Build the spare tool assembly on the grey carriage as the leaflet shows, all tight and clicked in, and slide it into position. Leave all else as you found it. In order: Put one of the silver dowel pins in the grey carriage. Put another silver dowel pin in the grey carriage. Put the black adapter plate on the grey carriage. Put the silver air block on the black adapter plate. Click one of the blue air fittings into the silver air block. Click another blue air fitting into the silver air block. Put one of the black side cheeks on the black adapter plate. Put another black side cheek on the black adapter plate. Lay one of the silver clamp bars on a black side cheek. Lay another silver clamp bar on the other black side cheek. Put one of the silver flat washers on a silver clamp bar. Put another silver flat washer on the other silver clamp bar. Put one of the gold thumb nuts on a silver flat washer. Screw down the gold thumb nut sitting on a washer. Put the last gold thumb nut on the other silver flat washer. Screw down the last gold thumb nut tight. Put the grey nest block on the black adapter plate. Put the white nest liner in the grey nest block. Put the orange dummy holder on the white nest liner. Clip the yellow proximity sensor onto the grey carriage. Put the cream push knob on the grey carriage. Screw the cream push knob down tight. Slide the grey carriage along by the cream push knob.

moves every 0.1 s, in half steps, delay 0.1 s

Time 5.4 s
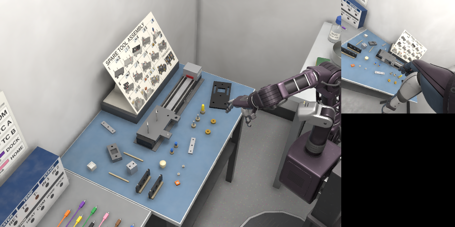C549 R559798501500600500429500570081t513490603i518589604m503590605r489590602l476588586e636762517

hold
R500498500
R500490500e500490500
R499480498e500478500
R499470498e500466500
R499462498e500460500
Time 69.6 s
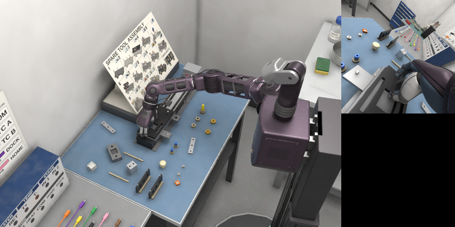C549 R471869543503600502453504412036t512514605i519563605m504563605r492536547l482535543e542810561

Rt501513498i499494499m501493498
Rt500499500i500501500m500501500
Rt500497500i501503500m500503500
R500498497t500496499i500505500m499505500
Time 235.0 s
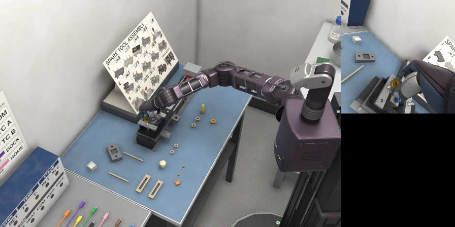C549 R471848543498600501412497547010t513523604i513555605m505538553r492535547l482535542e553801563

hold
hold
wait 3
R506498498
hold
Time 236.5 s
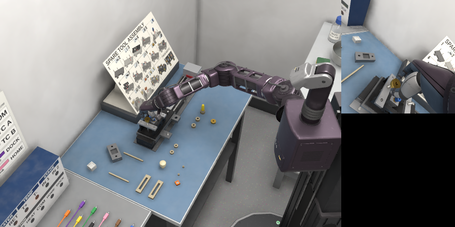C549 R471849543498600501411497546010t511523604i513555605m505538553r491536547l482535542e553802563

R502504499
R502504499
hold
R499500498
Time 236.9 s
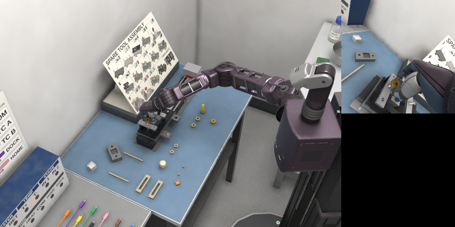C549 R471850543498600501412497546010t511523604i513555605m505538553r491536547l482535542e554802563

R499500496
R502500495t502509498
R503502497e501496502
R502504499e501494502
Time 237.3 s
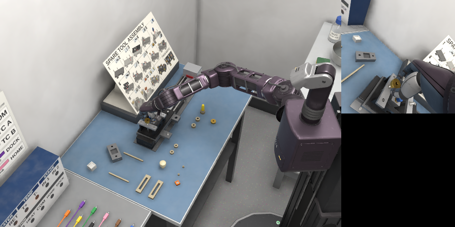C549 R471850543498600501411497546011t512523605i513555605m505538553r491536547l482535542e553802562

R500504500
R502506499
R504508499
R502508499
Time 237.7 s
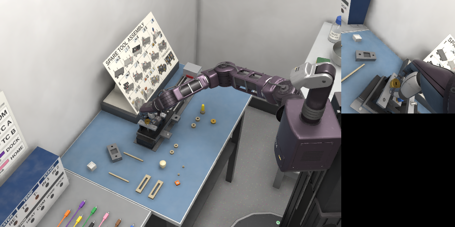C549 R471852543498600501411497546011t513523605i513555605m505538553r491536547l482535542e553802562

R501506497
hold
R502500499
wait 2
Rt500505499i501496499
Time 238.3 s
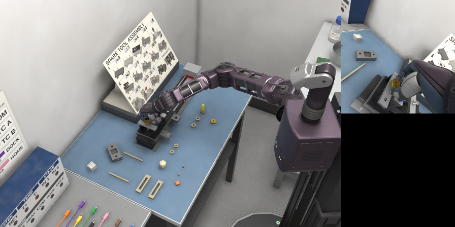C549 R471853543498600501411497546012t513522605i513555606m505538553r491536547l482535542e553802562

Rt500499500i500499500
R502500499t500498500i500502500
Rt500496500i500504500
Rt500490500i500511500m500500502r500500501l500500501
Rt500481500i500520500m500500505r500498505l500499502
Rt500485500i500516500r500499504l501498505
Rm500500505r501498504l500499503
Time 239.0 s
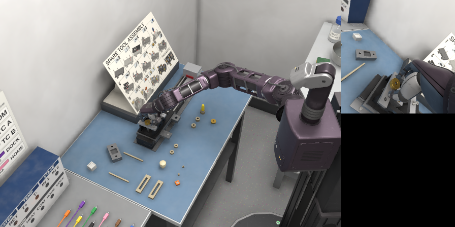C549 R471853543498600501412497547037t513506605i513573606m505537557r491534550l482534545e553803562

Rm500500504r500499504
Rm500499504r500499504l500500501
R512498491499500498500r500501503
R531494481499502496500r500500502l501500502
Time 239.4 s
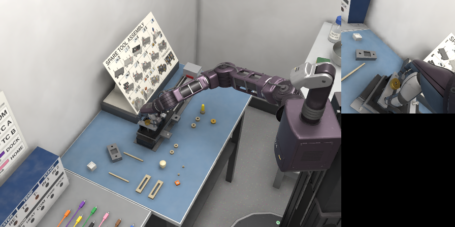C549 R471853543498600501411497546040t513503605i513575606m505537561r491533554l482533547e554802562

R540494482499502496500m500500501r500500501
R535496490
R524498501499500498500l500500501
R519498503l500500501
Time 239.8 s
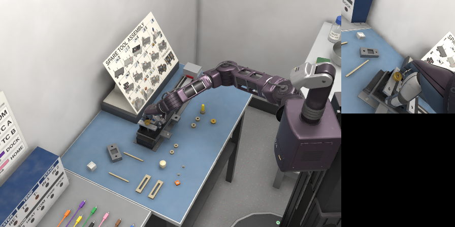C549 R477852541500600500412500547043t513503605i513581605m505537562r492534556l482534548e557802565

R518498501i500493501
R517498500i500492501
R515498494i500491501
R513498490l500499501
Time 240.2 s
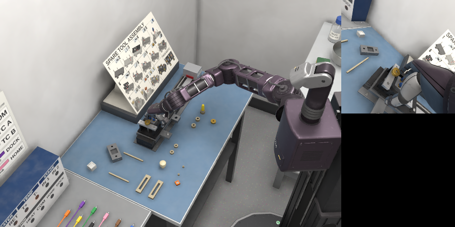C549 R480852542500600500412500547042t513503605i512578605m505537562r492534556l482534549e559802567

R511500485i501492500
R508500482
R503500480
R498498479
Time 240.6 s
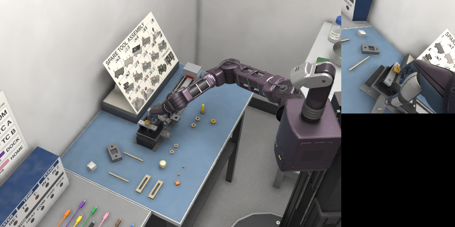C549 R481852540500600500412500548039t513503605i511573605m505537562r492534556l482533550e559802566

R495498476
R489500478i503501501
R486500482i503504501
R485502489i503507501
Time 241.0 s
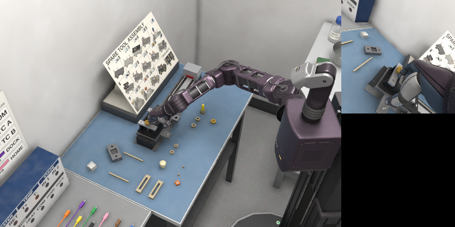C549 R481852537500600500412500548036t513503605i513567605m505537562r492534556l482533550e557803564

R484502493i502509500
R484502498i501510500
R486500501i500511499
R488500507i500512499
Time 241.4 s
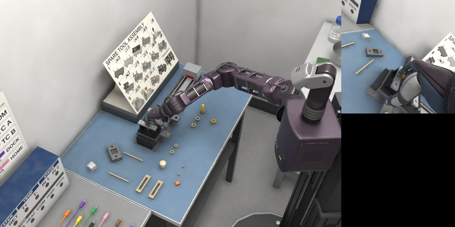C549 R478852535500600500412500547037t513503605i515570606m505537562r492534556l482533550e555804563

R490500513i498511498
R493498516i497509498
R498498516
R505498517i496503499
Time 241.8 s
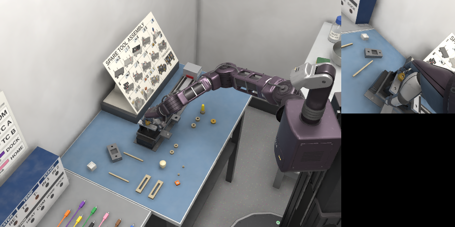C549 R476852537500600500412500547043t513503605i515581605m505537562r492534556l482533550e555803563

R509498516i497499500
R511498511i498497500
R512498508i499495501
R513500506i500494501
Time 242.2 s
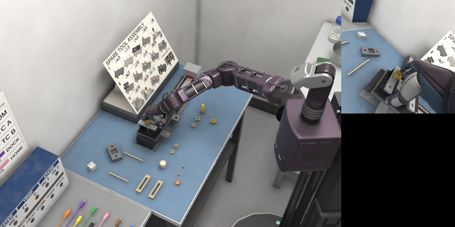C549 R478852541500600500412500547043t513503605i511581604m505537562r492534556l482533550e557803565

R514500503i500494501
R515500500i500494501
R515498494i501493501
R513498488i501494501
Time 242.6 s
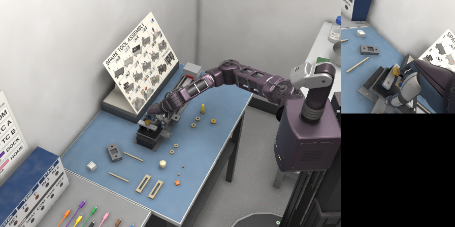C549 R480853542500600500412500547041t513503605i511577605m505537562r492534556l482533550e559802566

R509498486
R506498483i502495501
R503498480
R500500478
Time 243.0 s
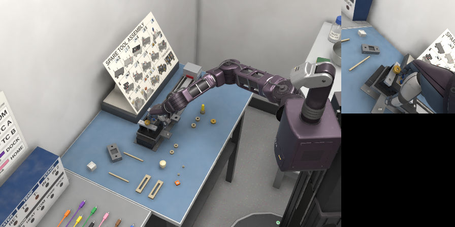C549 R481852540500600500412500548040t513503605i510575605m505537562r492534556l482533550e559803566

R495500476i504498500e489496494
R488500477i504500500
R484500483i504503500
R485502489i503507500
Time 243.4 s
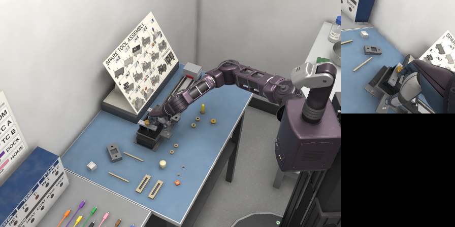C549 R481852536500600500412500548036t513503605i513568606m505537562r492534556l482533550e556803565

R484500493i502508500
R484500498i501510499
R486500503i500510499
R488500509i499510499
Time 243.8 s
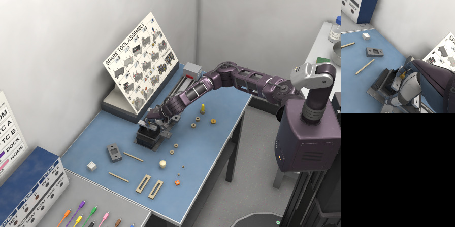C549 R478853535500600500412500547039t513503605i516572606m505537562r492534556l482533550e555803563

R492498512i498509499
R495498515i497508499
R499498518
R503498518i496502499
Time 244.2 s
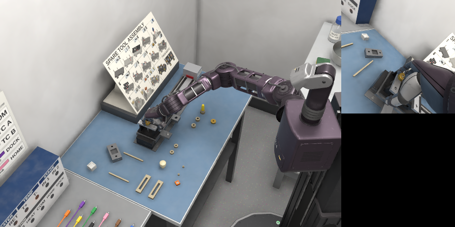C549 R476853537500600500412500547043t513503605i516580605m505537562r492534556l482533550e555803563

R507498517i497499500
R512498513i498497500
R513498510i499495501
R516500507i499494501
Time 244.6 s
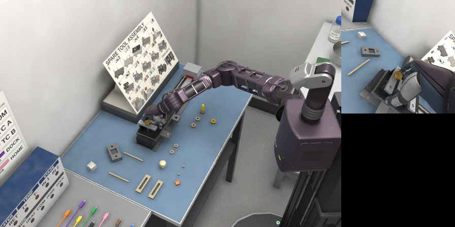C549 R477853541500600500412500547044t513503605i512582604m505537562r492534556l482533550e557802565

R516498502i500494501
R514498499i500494501
R515498494i500493501
R513500488
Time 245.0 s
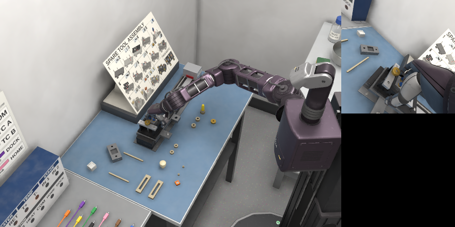C549 R480853542500600500412500547042t513503605i511578605m505537562r492534556l482533550e559802567

R510500487i502495500
R507500484
R503498481
R498498479500498500500
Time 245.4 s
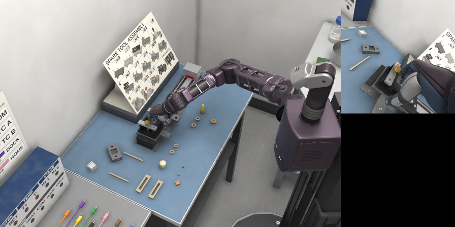C549 R482853540500600500412500548039t513503605i511574605m505537562r492534556l482533550e559802566

R493498477i503499501
R489500478i504502501
R486500482i504505501
R485502489i503507500
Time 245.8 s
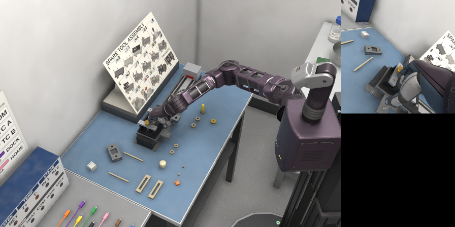C549 R481853536500600500412500547037t513503605i514569606m505537562r492534556l482533550e557803565

R483502496i501508500
R485500500i500509499
R486500503i500510499
R488500509i500510499
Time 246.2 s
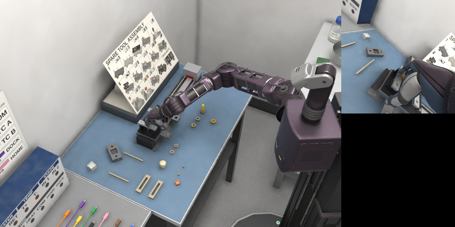C549 R478853535500600500412500547038t513503605i515571606m505537562r492534556l482533550e555804563

R490498513i499509499
R493498516i497507498
R499498518
R503498518i496503499
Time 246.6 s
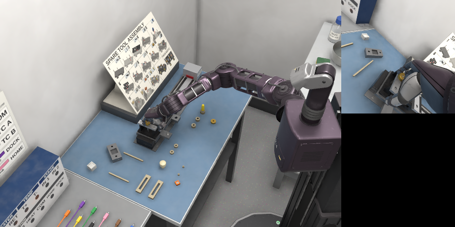C549 R476853537500600500411500546042t513503605i516579605m505537562r492534556l482533550e555803563

R506498515i497500500
Ri497497500
Ri498495500
Ri499495501
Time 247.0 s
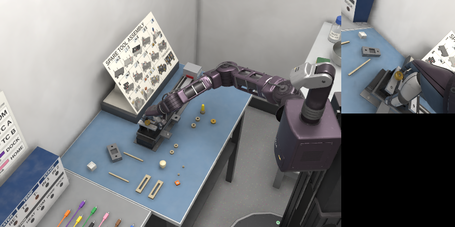C549 R477853540500600500412500547044t513503605i512582604m505537562r492534556l482533550e556803564

Ri499494501
R504496499i500493501
R507496501i500492501
R511498506i501491501
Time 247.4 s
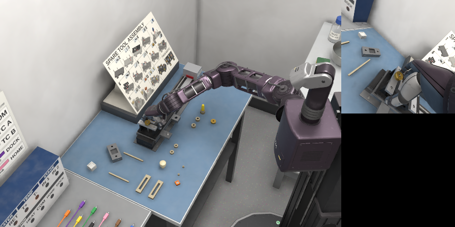C549 R476853540500600500412500547043t513503605i511580604m505537562r492534556l482533550e556803564

R516498507
R517498504i501490501
R517498500
R517498495i501490501
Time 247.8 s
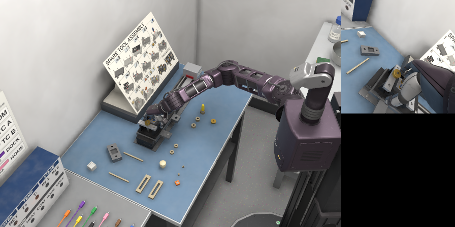C549 R478853542500600500412500547042t513503605i512578605m505537562r492534556l482533550e558803566

R515498490i501490501
R514498486
R510500481
R504500479
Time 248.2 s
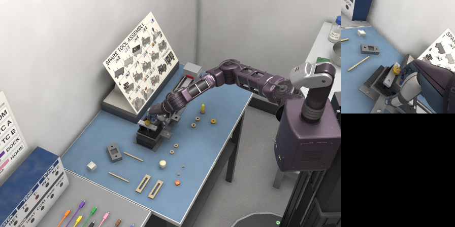C549 R481853541500600500412500547038t513503605i511572606m505537562r492534556l482533550e559803566

R500500478i502498500
R496500478i503501500
R492500480i503504500
R489500483i502506500
